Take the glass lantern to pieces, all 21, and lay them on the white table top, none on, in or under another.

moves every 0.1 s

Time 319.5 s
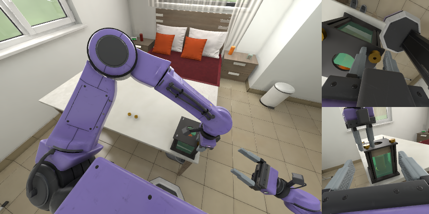C550 R580624283423497563563500578094e615591172 L545627299501600499483499401038e474529312

L500500500e487541536
Le488544532
Le489547528
Le491550524
Le492552520
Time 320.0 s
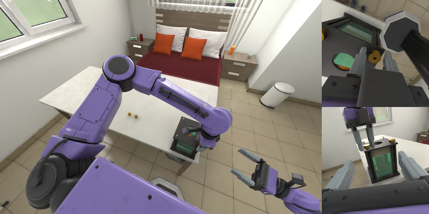C550 R580624283422497563563500578094e615592172 L545628299501600499483499401038e469549327

hold
hold
L500500500
hold
hold
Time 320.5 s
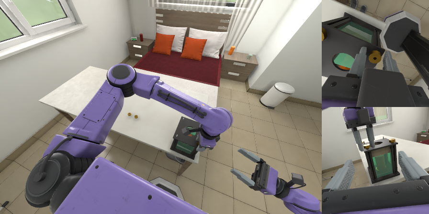C550 R580624283422496563563500578094e615592172 L545628300501600499483500401038e467558330

L500500500500503500500
L500500500500523500500
L500500500500547500500
L499500500500564500500
L499500500500570500500
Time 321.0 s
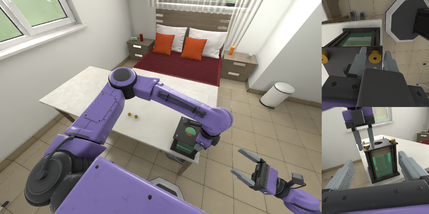C550 R580624283422497563563500578094e615591172 L545628299501600499432500427038e467561330

L500500500500571500500
L500500500500572500500
L500500500500572500500
L499500499500572500500
L499500499500572500500
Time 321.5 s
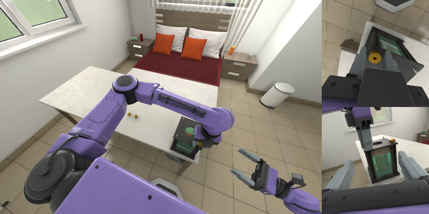C550 R580624283422497563563500578094e615591172 L545628299499600499405499530038e467569331

L500499500500572500500
L500500500500572500500
L500500500500572499500
L500500500500572499500
L500500501500569500500
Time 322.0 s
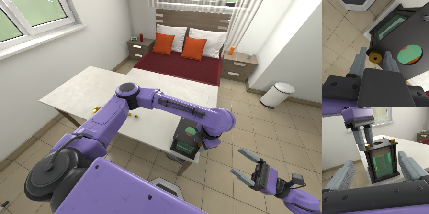C550 R580624283422497563563500578094e615591172 L545627299499600500486500599038e468577331

L500500501500549500500
L500500500500525500500
hold
hold
hold
L500500500500500500497
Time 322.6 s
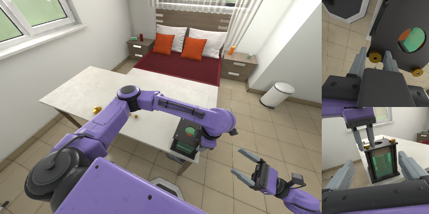C550 R580624283422497563563500578094e615591172 L545628299499600501519500598038e468580330

hold
L500500500500500500497
hold
L499500500500500500497
hold
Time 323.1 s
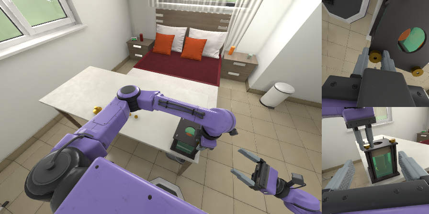C550 R580624283422496563563500578094e615591172 L545628299499600501519500598029e468580330

L500500500500500500497
L500500500
L500500500500500500497
hold
L500500500500500500497
hold
L500500500500500500497
L500500500500500500497
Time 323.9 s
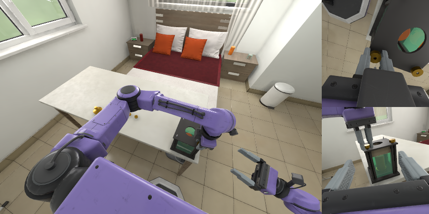C550 R580624283422497563563500578094e615591172 L545628299499600501519500598023e468580330

L500500500500500500497
L500500500500500500497
L500500500500500500497
L500500500500500500497
L500500500500500500497
L500500500500500500497
L500500500500500500497
L500499500500500500497
L500498500500500500497
L500498500500500500497
hold
L500497500500500500497
L500497500500500500497
hold
hold
L500498500
hold
L500499500
L500499500500500500497
L500499500500500500497
L500499500500500500497
L500499500500500500497
L500499500500500500497
L500499500500500500497
L500499500500500500497
L500499500500500500497
L500499500500500500497
L500499500500500500497
L500499500500500500515
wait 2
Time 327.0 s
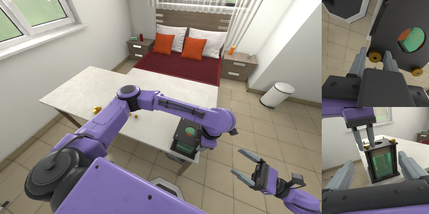C550 R580624283422496563563500578094e615591172 L545627300499600501519500598038e468580330

hold
L499500500
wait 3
L500500500500500500497
hold
L500500500500500500497
L500500500500500500497
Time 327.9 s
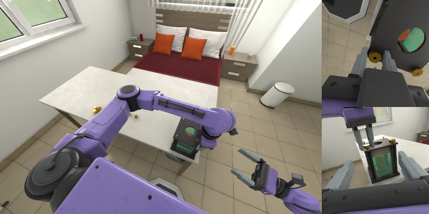C550 R580624283422497563563500578094e615591172 L545627300499600501519500598034e468580330

L500500500500500500497
L500500500500500500497
L500500500500500500497
L500500500500500500497
L499499500500500500497
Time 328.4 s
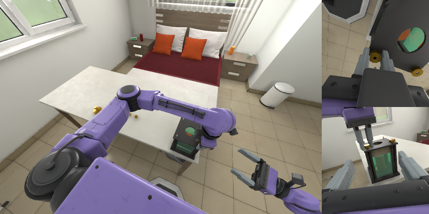C550 R580624283422496563563500578094e615591172 L545627300499600501519500598025e468580330

L499499500500500500497
L500500500500500500497
L500500500500500500497
hold
L500500500500500500497
L500500500500500500497
L500500500500500500497
L500500500500500500497
L500500500500500500497
L500500500500500500497
L500500500500500500497
L500500500500500500497
L500500500500500500497
L500500500500500500497
L500500500500496500497
L500500500500488500497
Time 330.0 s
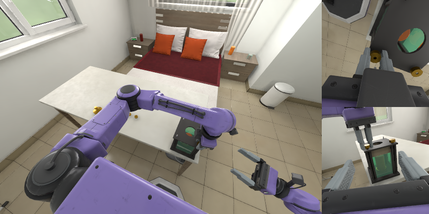C550 R580624283422497563563500578094e615592172 L545627299499600500516500599023e468580330

L500500500501481500497
L500500500501477500500
L500500500501475500500
L500500500501475499500
L500500500501475499500
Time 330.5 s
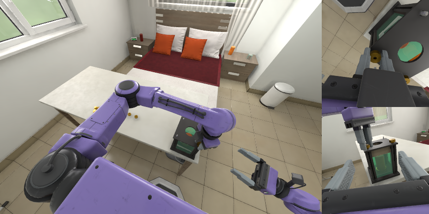C550 R580624283422497563563500578094e615592172 L545627299499600501479499598023e468575331

L500500500500476500500
L500500500500476500500
L500500500500476500500
L500500500501475500500
L500500500501475500500
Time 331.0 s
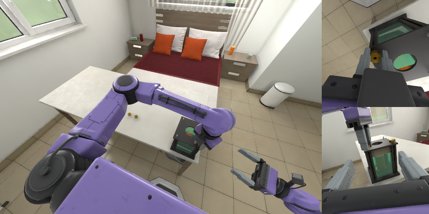C550 R580624283422497563563500578094e615592172 L545627299499600501444499583023e468569331

L500500500501476500500
L500500500500477500500
L500500500500483500500
hold
hold
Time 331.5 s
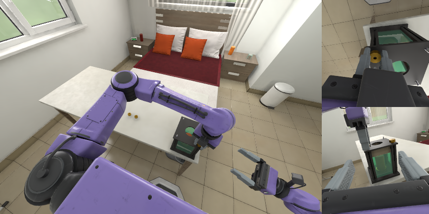C550 R580624283422496563563500578094e615591172 L545627299499600500424499565023e468564330

hold
L500500500501498500500
L500500500501479500500
L500500500501457500500
L500500500501441500500
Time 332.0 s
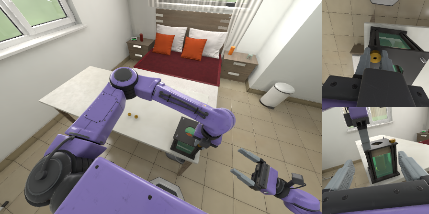C550 R580624283422497563563500578094e615592172 L545627299499600501407499537023e469561330

L500500500501436500500
L500500500501434500500
L500500500501434500500
L500500500501434500500
L500500500501434500500
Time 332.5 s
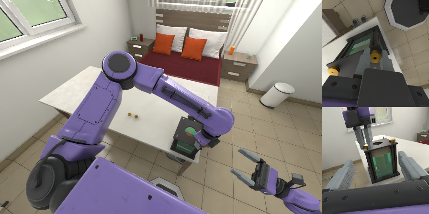C550 R580624283422496563563500578094e615592172 L545627299499600500420499440023e471545325

L500500500501434500500
L500499500501434500500
L500499500501434500500
L500499500501434500500
L500499500502439500500
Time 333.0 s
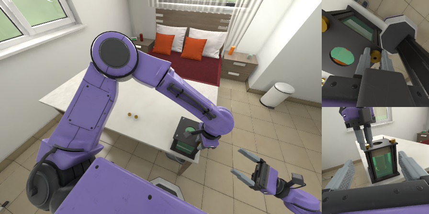C550 R580624283422496563563500578094e615592172 L545627299499600500501500400023e474531314

L500499500501458500500
L500499500501464500500
L500499500501463500500
L500499500501469500500
L500499500501466500500
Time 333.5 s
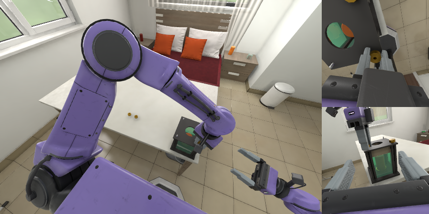C550 R580624283422496563563500578094e615591172 L545627300499600500564501423023e478523305

L500499500501464500500
L500499500501469500500
L500500500500500500500
hold
hold
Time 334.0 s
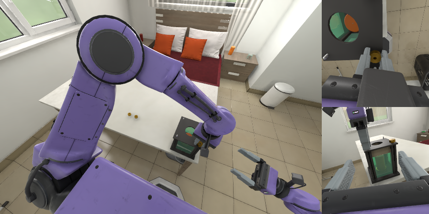C550 R580624283422496563563500578094e615592172 L545627300499600500578501438023e479521300

hold
hold
L500500500500500500514
hold
hold
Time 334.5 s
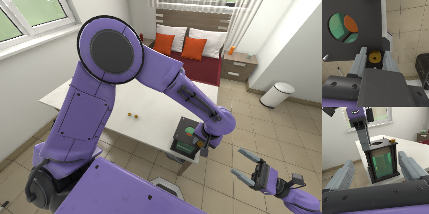C550 R580624283422497563563500578094e615591172 L545627300499600500577501436037e479521301

hold
Le499502503
Le494509517
Le489519531
Le486528539
Le485534539
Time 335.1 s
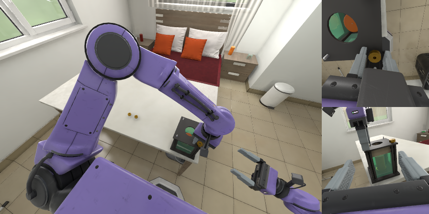C550 R580624283422496563563500578094e615592173 L545627300499600500577501436037e476527310

Le486538537
Le487541534
Le489544531
Le491547527
Le492549523
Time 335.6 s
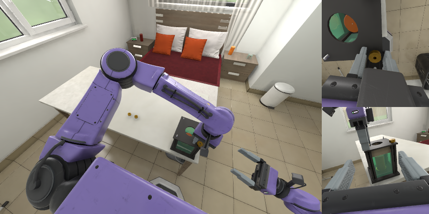C550 R580624283423497563563500578094e615591172 L545627300499600500577501436037e470545325

Le493551519
Le496539512
hold
hold
hold
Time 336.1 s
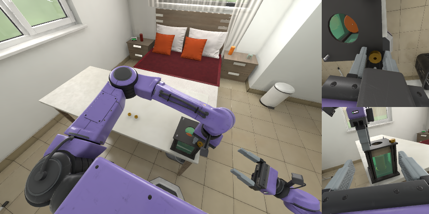C550 R580624283422497563563500578094e615591172 L545627300499600500577501436037e468559330

hold
L500500500500516500500
L499500500499540500500
L499500499499560500500
L499500499499569501500
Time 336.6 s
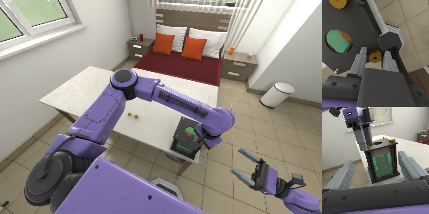C550 R580624283422497563563500578094e615591172 L545627300499600500536500407037e468562330

L499500500500571501500
L500500500499572501500
L500500501499572500500
L500500500499572500500
L500500500499572500500
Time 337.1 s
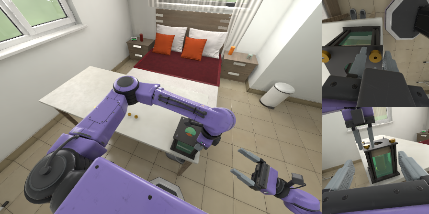C550 R580624283422497563563500578094e615591172 L545627300498600500432499427037e468570331

L500500499500572501500
L500500500500572500500
L500500500499572500500
L500500500499572500500
L500500500499572501500
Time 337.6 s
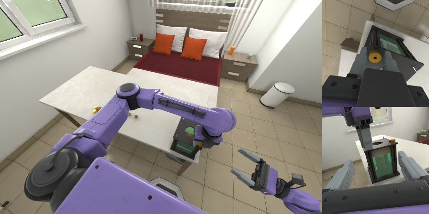C550 R580624283422497563563500578094e615591172 L545627299499600501405499531037e468578331

L500500500500556500500
L500500500500532500500
hold
hold
hold
L500500500500500500497
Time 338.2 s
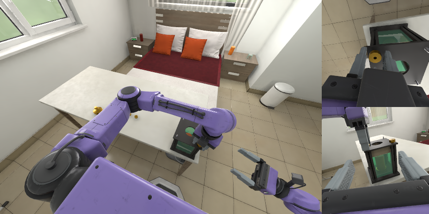C550 R580624283422497563563500578094e615591172 L545627299499600501424498565037e468581330

hold
L500500500500500500497
hold
L500500500500500500497
hold
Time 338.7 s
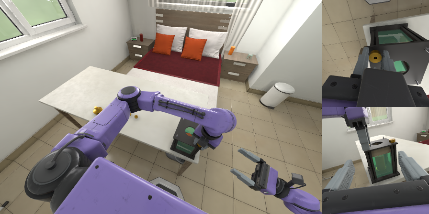C550 R580624283422497563563500578094e615591172 L545627299499600501424498565029e468581330

L500500500500500500497
hold
L499500500500500500497
hold
L500500500500500500497
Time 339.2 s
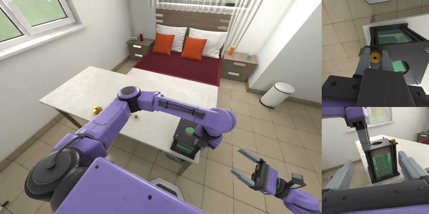C550 R580624283422497563563500578094e615591172 L545627299499600501424498565023e468581330

hold
L500500500500500500497
L500500500500500500497
L500500500500500500497
L500500500500500500497
L500500500500500500497
L500500500500500500497
L500500500500500500497
L500500500500500500497
L500500500500500500497
L500500500500500500497
L500500500500485500497
L499500500500463500497
L499500500501445500500
L499500500501437500500
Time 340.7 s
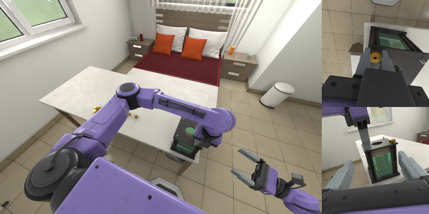C550 R580624283422497563563500578094e615591172 L545627299499600501406499534023e468576331

L500499499501434500500
L500499499501434500500
L500499499501434500500
L500499499501434500500
L500499499501434500500
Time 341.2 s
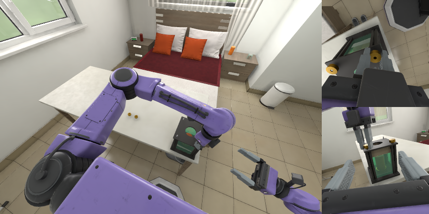C550 R580624283422497563563500578094e615591172 L545627299499600500423499436023e469559329

L500499499501434500500
L500499499501434500500
L500499499501433500500
L501499499501433500500
L501499499501434500500
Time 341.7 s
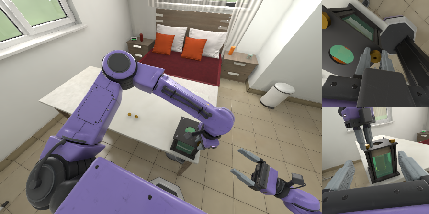C550 R580624283422497563563500578094e615591172 L545627299499600500506500400023e471543323

L501499499501434500500
L501499499501434500500
L500499499501434500500
L500499499502434500500
L500499500502434500500
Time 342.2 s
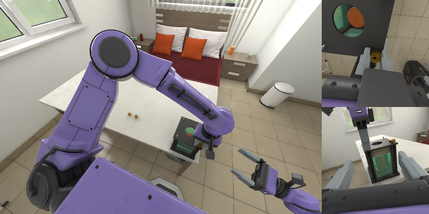C550 R580624283422497563563500578094e615591172 L545627299499600500589501454023e476528311

L500499500501435499497
L501499500501451499497
L500499500501464499497
L500500500501473500497
L500500500500479500497
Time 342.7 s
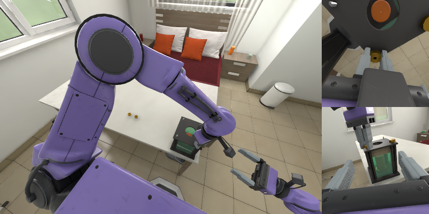C550 R580624283422497563563500578094e615591172 L545627299499600501593500537023e480520299

L500500500500486500497
L500499500500493500497
L500499500500497500497
L500500500
hold
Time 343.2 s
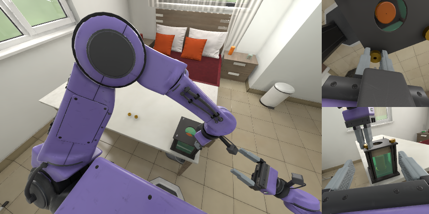C550 R580624283422497563563500578094e615591172 L545627300499600501587501549023e481519297

hold
hold
L500499500
hold
L500498500
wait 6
L499499500
L500498500
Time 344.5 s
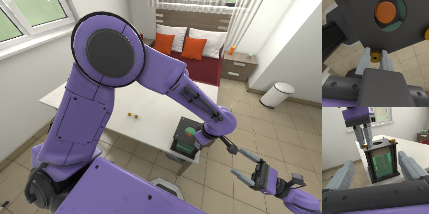C550 R580624283422496563563500578094e615591172 L545627300499600500587501549023e480519297

hold
hold
L500499500
hold
L500498500
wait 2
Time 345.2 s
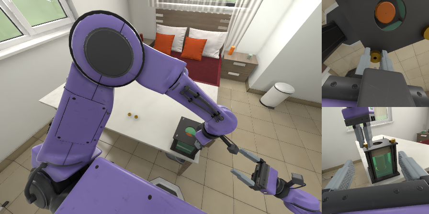C550 R580624283422497563563500578094e615591172 L545626300499600500587501549023e480519297

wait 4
L500500500500500500505
hold
L500499500
L500498500
L500497500
L500496500
L500496500
L500496500
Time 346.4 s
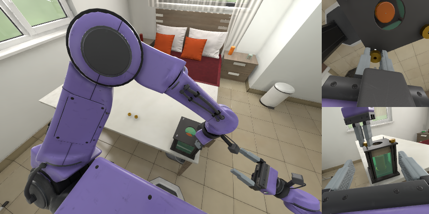C550 R580624283422496563563500578094e615591172 L545625300499600500587501549023e480518296

L499497500
hold
hold
hold
L500493500
